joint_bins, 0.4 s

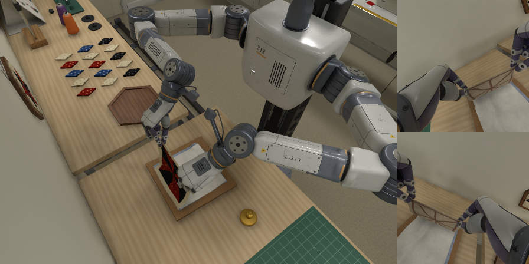R joints 93 39 -86 118 -128 78 -83, 556 -62 167, 14 28 -95, 98 -16 9, 0, tips 15 39 125, 17 52 126, 6 43 69, -10 41 61, -22 40 55. L joints 110 44 -106 111 68 -52 73, 581 91 174, 6 -25 -97, -98 16 -10, 0, tips 15 -40 126, 16 -52 126, 6 -43 68, -10 -41 61, -22 -40 55. Torso joints 619. Base. Camera 776 359 859, -39 -44 -81, -75 67 0

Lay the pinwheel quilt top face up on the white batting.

124 129 126 135 121 129 135 0 128 128 128 128 128 128 128 128 128 128 128 128 128 128 128 126 132 127 137 120 127 135 1 128 128 128 128 128 128 128 128 128 128 128 128 128 128 128 128 128 128 128
